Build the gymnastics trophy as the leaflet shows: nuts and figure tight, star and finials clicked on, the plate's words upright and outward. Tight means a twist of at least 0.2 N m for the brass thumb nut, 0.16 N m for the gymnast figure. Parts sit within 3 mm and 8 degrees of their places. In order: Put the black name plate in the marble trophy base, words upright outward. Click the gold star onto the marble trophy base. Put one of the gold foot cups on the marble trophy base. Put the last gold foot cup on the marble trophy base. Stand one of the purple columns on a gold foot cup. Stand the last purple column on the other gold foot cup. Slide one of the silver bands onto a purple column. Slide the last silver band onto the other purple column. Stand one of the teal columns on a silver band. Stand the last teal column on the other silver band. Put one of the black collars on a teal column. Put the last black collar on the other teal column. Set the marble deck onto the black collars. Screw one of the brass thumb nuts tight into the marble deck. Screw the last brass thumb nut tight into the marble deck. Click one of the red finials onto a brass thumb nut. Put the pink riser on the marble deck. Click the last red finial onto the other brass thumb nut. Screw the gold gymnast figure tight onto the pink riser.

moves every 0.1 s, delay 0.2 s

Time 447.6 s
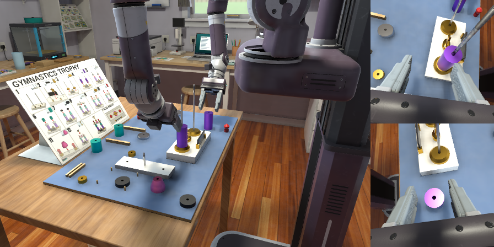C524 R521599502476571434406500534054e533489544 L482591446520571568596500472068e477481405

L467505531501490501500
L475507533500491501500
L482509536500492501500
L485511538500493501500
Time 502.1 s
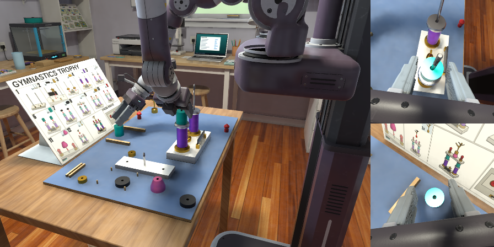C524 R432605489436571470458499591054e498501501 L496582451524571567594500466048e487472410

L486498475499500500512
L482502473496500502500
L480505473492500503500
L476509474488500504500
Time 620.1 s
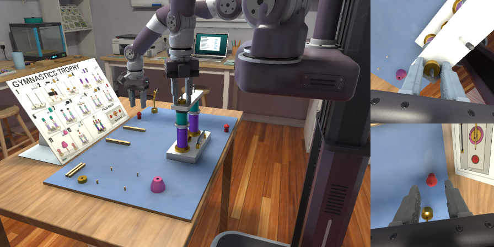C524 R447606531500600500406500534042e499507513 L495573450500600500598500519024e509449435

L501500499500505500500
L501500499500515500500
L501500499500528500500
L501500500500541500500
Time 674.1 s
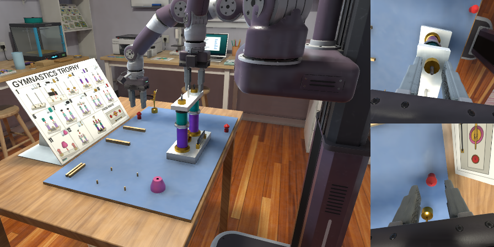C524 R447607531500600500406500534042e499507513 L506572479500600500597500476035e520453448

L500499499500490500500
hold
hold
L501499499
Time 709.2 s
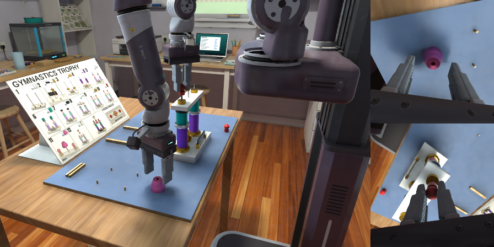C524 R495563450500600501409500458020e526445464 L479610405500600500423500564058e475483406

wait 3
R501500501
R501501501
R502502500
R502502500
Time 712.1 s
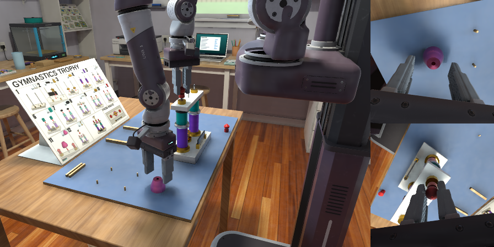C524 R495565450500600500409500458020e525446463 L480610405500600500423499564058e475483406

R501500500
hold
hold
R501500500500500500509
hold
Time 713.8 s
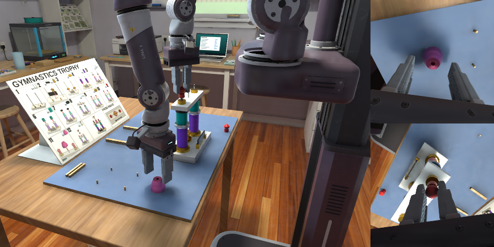C524 R495565450500600500410500457022e525446463 L479610405500600500423500564058e475483406

R501498500500500501512
R502499501500500500500
hold
hold
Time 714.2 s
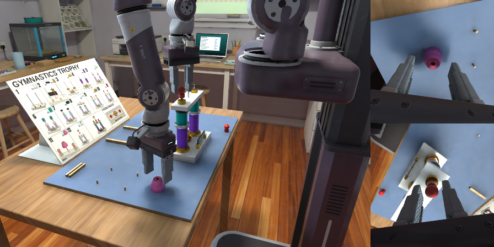C524 R495564450500600500409500458034e526445463 L479610405500600500423500564058e475483406

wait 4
R502498500
R502496500
R502493501
R501489501
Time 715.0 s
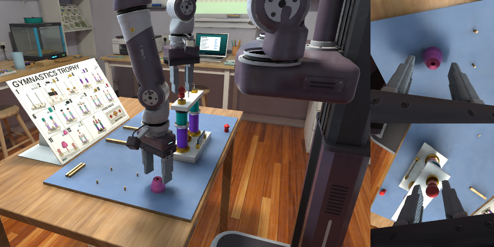C524 R495564450500600500409500458034e526445463 L479610405500600500423500564058e475483406

R501485501
R503483504500501500500
R505484509500502500504
R508488518500504500500
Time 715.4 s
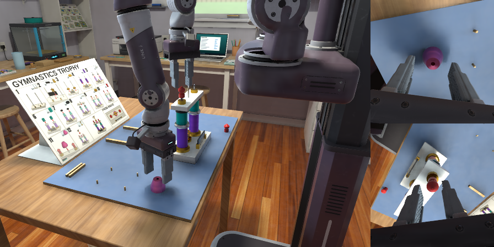C524 R495560450500600500409500458034e528443465 L479610405500600500423500564058e475483406

R512493526500506500500
R515496532500507500500
R516497537500508500500
R517498540500509500500
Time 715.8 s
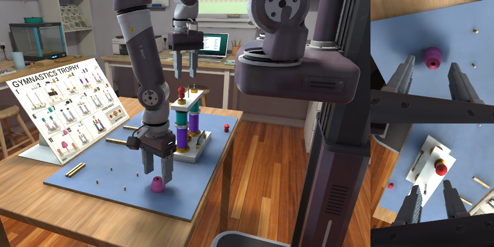C524 R499555458500600500407500464038e533438470 L479610405500600500423500564058e475483406

R517499542501509500500
R517499542501509500500 L501500500
R517499541501509499500 L501502500
R517502540501509499500 L500505501
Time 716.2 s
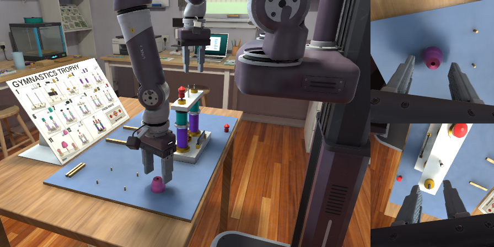C524 R506554475499600499403499476038e536435479 L479610405500600500423499564058e475483406

R518506538501508500500 L500507501
R518514532501508500500 L500509500
R519523525501507500500 L501509500
R520531519501506500500 L501509500
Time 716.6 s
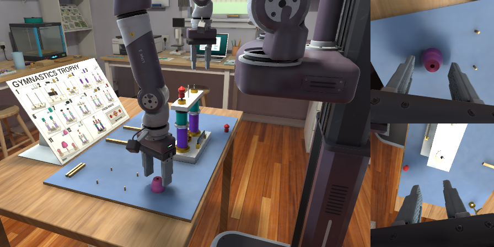C524 R512555489500600499401500486038e538433488 L479612405500600500423500564058e474485406

R520536515501506500500 L500508500
R520538512501506500500 L500507500
R520538511500505500500 L501505500
R521538509501505501500 L501505500
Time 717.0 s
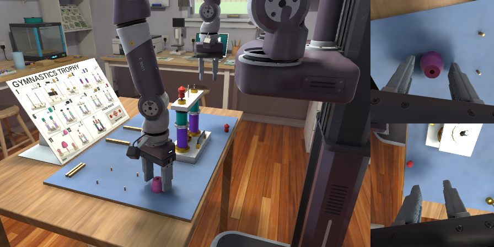C524 R519568498500600500400500496038e529441496 L479617405500600500423500564058e473490406

R521539507501505501500 L501504500
R520538502501505500500 L501503500
R519537497500504500500 L501502499500500500460
R518535492500503501500 L501501499500500500460
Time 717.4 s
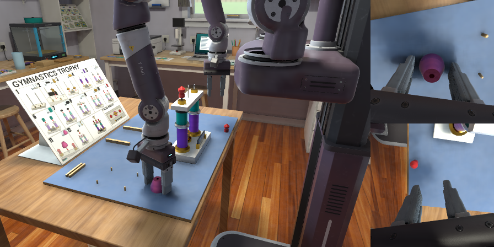C524 R528586502500600500400500505038e517458505 L479619405500600500423500564058e473492406

R517533489501503501500 L501499500500500500460
R516529490 L501499500500500500490
R514524493500501500500 L501499500500500500490
R510519495 L501499500500500500490
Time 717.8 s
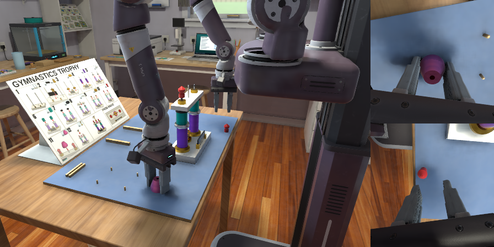C524 R535601498500600501400500509038e509478507 L479620405500600500423500564041e473493406

R507515497
R505509498
R503505499
hold
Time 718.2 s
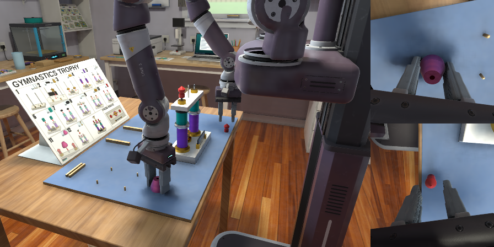C524 R539609496500600500400500510038e506490506 L479620405500600500423500564041e473493406

R501501500
hold
hold
hold
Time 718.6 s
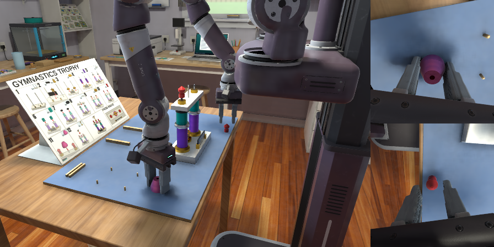C524 R539610496500600500400500510038e506492506 L479620405500600500423500564041e473493406

R501500500
R501502500
R501505499
R502507499
R501508500
R500508500
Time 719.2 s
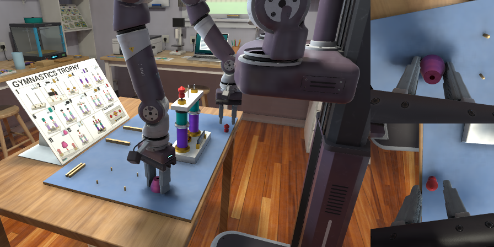C524 R539611496500600500400500510038e506494506 L479620405500600500423500564041e473493406

R501506500
R500505500
R500505500
R501504500
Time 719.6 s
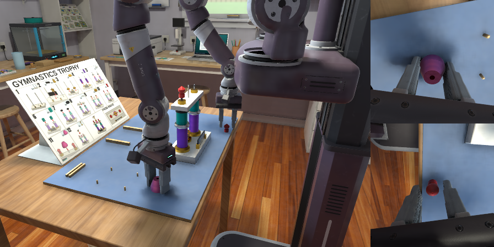C524 R540615496500600500400500510038e506497506 L479620405500600500423500564041e473493406

R501502500
R501501500
hold
hold
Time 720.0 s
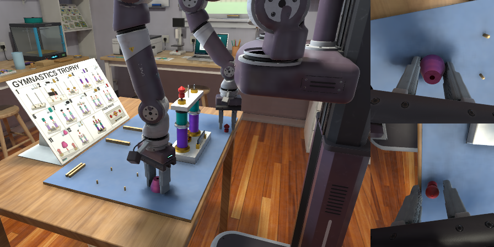C524 R539616496500600500400500510038e506499506 L479620405500600500423500564041e473493406

R501499499500500500462
hold
R501500500
hold
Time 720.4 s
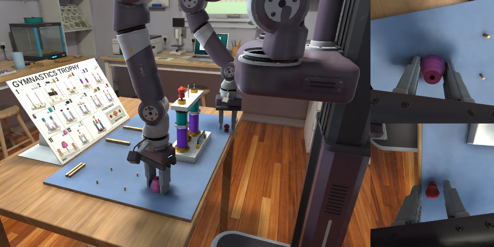C524 R540617496500600500400500510034e506499505 L479620405500600500423500564041e473493406

hold
hold
R501499500
R501497500
R500494499
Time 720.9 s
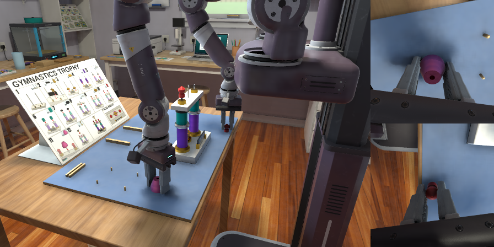C524 R540617496500600500400500510020e506500506 L479620405500600500423500564041e473493406

R500491500
R499485501
R498479503
R494473504
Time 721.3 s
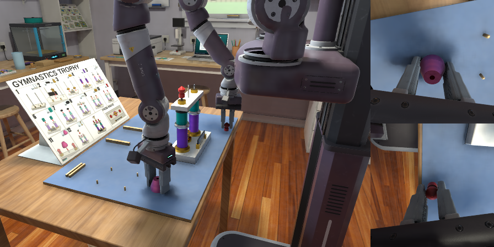C524 R539615496500600500400500510020e506497505 L479620405500600500423500564041e473493406

R489470506
R485466507500499500500
R483463508500498500500
R481460507500496500500
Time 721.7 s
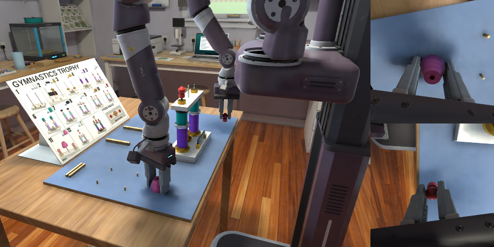C524 R536604498500600500400500510020e508484506 L479620405500600500423500564041e473493406

R481459506500495500500
R482458503500494500500
R483458500500493499500
R483458496500492499500
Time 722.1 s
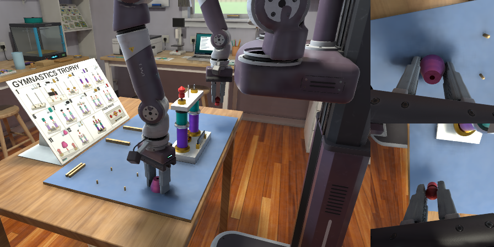C524 R529588501499600500400499505020e515462505 L479620405500600500423500564041e473493406

R483458492500491500500e537461479
R484459489500491500500
R484462488500490499500
R483469484500489499500
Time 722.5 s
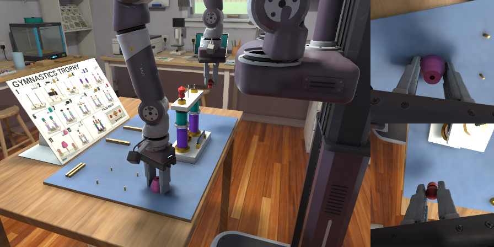C524 R521570499499600500400499494020e528443497 L479620405500600500423500564041e473493406

R483479479499488500500 L500500500
R483488474499487500500
R484493471499487500500
R486498472499488500500
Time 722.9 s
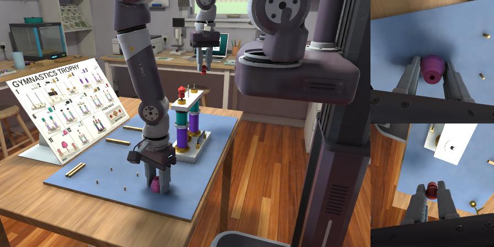C524 R514557493500600501402500478020e539435490 L479620405500600500423500564041e473493406

R489502475499489500500
R492506482499492500500
R494507489499495500500
R498508495
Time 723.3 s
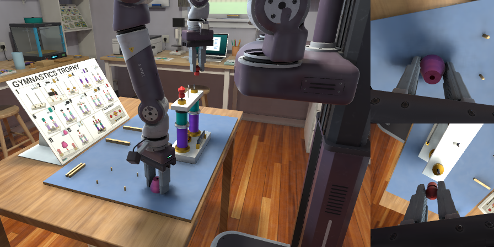C524 R508556482500600501408501462020e537435483 L479620405500600500423500564041e473493406

R500507498
R501506499500500501500
R502505500
R502504500
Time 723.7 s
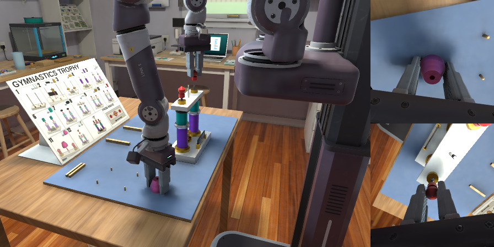C524 R506560479501600500409500458020e533438482 L479620405500600500423500564041e473493406

R501502501
hold
R501500500
hold
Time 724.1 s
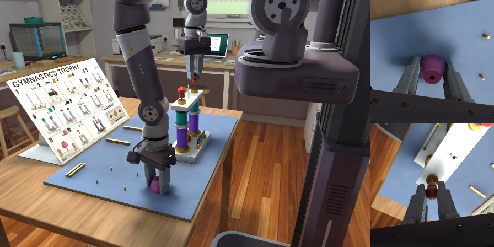C524 R506561478500600500409500458020e532439481 L479620405500600500423500564041e473493406

hold
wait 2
R502500501
R502501501
R502502500
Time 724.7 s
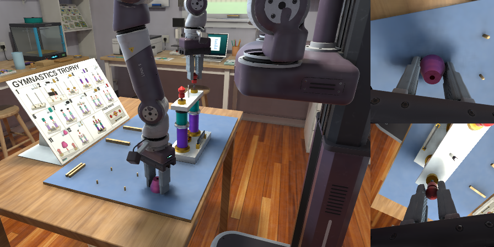C524 R506562478500600500409500458020e531439481 L479620405500600500423500564041e473493406

R501503500
R500503501
R500503501
R501503500
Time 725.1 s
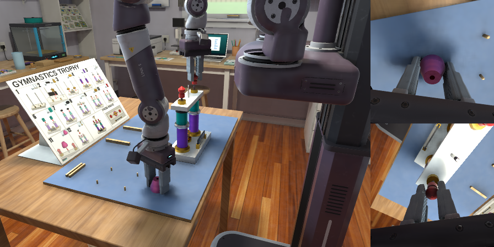C524 R506563479500600500409500458020e531440481 L479620405500600500423500564041e473493406

R501502500
R501501500
hold
hold
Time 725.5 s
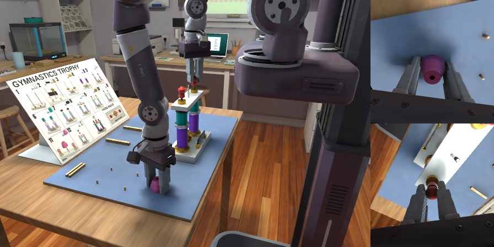C524 R506564479500600500409500458020e529441481 L479620405500600500423500564041e473493406

hold
R501500500
R501501500
R501502500
R501502500
R501502500
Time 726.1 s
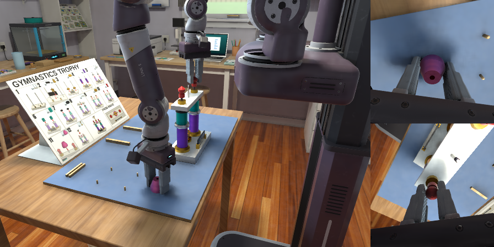C524 R506565478500600500409500458020e529441481 L479620405500600500423500564041e473493406

R501503500
R501504500
R501505500
R501507500
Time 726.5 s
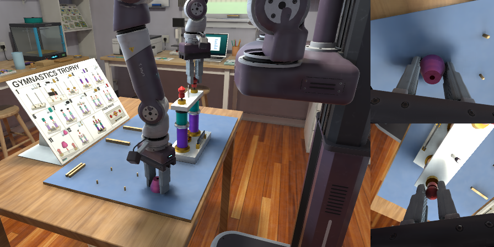C524 R506565479500600500409500458020e528442481 L479620405500600500423500564041e473493406

R501508500
R501509500
hold
hold
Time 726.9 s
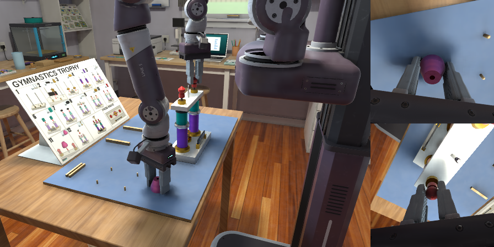C524 R506566479499600500409500458021e528442481 L479620405500600500423500564041e473493406

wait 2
R501505500
R501504500
R501502500
R501501500
R502500500
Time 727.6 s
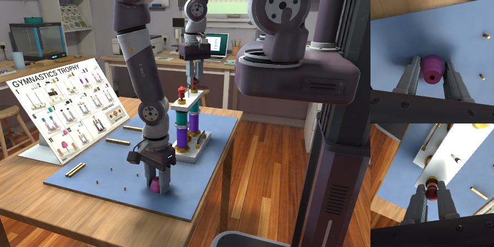C524 R506566479500600500409500458020e528442481 L479620405500600500423500564041e473493406

hold
hold
R502500500500500500509
hold
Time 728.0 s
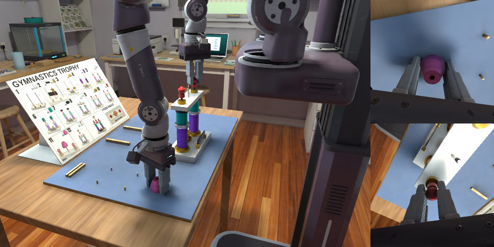C524 R506566479500600500409500458020e528442481 L479620405500600500423500564041e473493406

R502500500500500500509
R502500500500500500509
hold
R501499501500500500509
R502498501
R502497501
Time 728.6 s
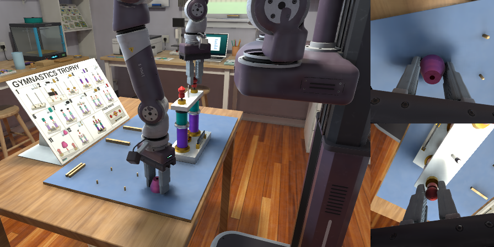C524 R506566479499600500409500458021e528442481 L479620405500600500423500564041e473493406

R502497501500500500509
R502496500
hold
R502497501
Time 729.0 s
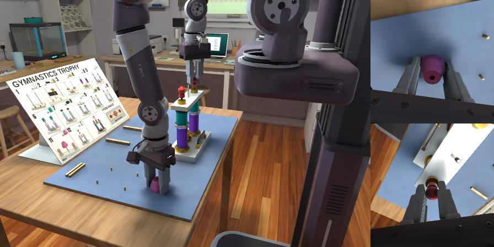C524 R506565479500600500409500458022e528442481 L479620405500600500423500564041e473493406

hold
hold
hold
R502499501500500500515
R502499501500500500512
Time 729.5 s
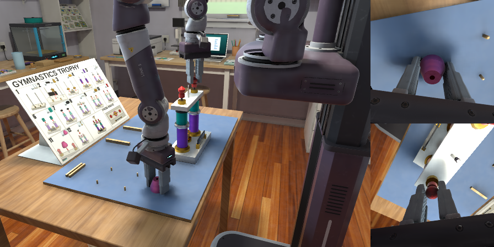C524 R506565479500600500409500458022e529441481 L479620405500600500423500564041e473493406

hold
hold
hold
hold
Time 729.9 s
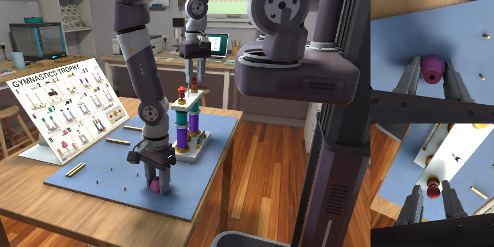C524 R506565479500600500409500457033e529441481 L479620405500600500423500564041e473493406

hold
R501499500
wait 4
R501498500
R501496500
R501492500
R501487500
